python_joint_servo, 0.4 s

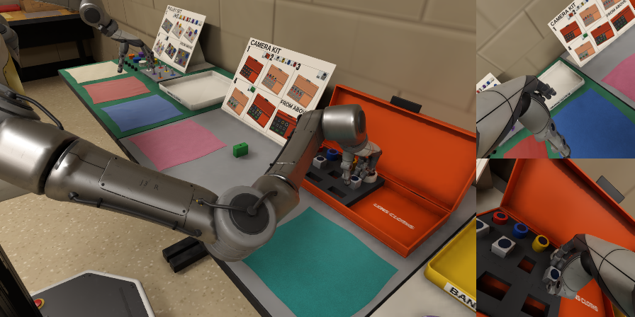R joints 49 42 -36 77 42 -66 30, 811 -330 51, 1 0 -100, 100 5 1, 34, tips 14 25 134, 25 73 136, 7 77 135, -11 47 60. L joints 77 114 -89 112 -88 38 -161, 494 485 179, 0 0 -100, -100 0 0, 104, tips 9 10 133, 25 -112 135, 6 -113 135, -11 -113 131. Torso joints 622. Base. Camera 174 -764 585, 44 71 -56, 85 -53 0
right.servo_j([0.862, 0.737, -0.634, 1.342, 0.735, -1.153, 0.521])
right.gripper.move(0.034)
right.move_thumb(0.014, 0.025, 0.134)
right.move_index(0.025, 0.073, 0.136)
right.move_middle(0.007, 0.077, 0.135)
right.move_ring(-0.011, 0.047, 0.060)
left.servo_j([1.340, 1.981, -1.553, 1.963, -1.539, 0.665, -2.804])
left.gripper.move(0.104)
left.move_thumb(0.009, 0.010, 0.133)
left.move_index(0.025, -0.112, 0.135)
left.move_middle(0.006, -0.113, 0.135)
left.move_ring(-0.011, -0.113, 0.131)
torso.move(0.622)
base.move(0.000, 0.000, 0.000)

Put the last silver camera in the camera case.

right.servo_j([0.877, 0.760, -0.617, 1.383, 0.770, -1.206, 0.517])
right.gripper.move(0.035)
right.move_index(0.025, 0.075, 0.136)
right.move_middle(0.007, 0.076, 0.135)
right.move_ring(-0.011, 0.046, 0.066)
